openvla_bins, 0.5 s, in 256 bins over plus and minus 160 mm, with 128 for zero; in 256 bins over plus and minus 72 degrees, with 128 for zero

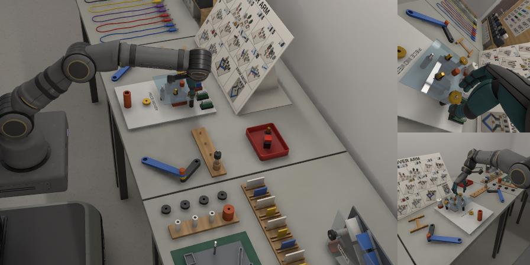R -21 -128 1627, -3 71 71, -4 -71 71, 36, tips 13 15 104, 18 64 105, 4 64 105. Camera 1134, 4 -71 -71

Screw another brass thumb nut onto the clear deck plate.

128 131 132 128 128 127 115 128 128 128 128 128 128 128 128 128
